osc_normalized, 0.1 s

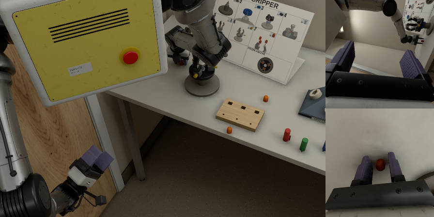R 500 -367 23, 25 -18 -95, -59 -81 0, 34. L -28 69 208, 38 -84 37, 37 -23 -90, 94. Base. Camera -722 17 1100, 66 -15 -73, -31 -95 -9

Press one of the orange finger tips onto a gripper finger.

[0.000, 0.000, 0.000, 0.000, 0.000, 0.000, 0.42, 0.000, 0.000, 0.000, 0.000, 0.000, 0.000, -1.00, 0.000, 0.000, 0.000]
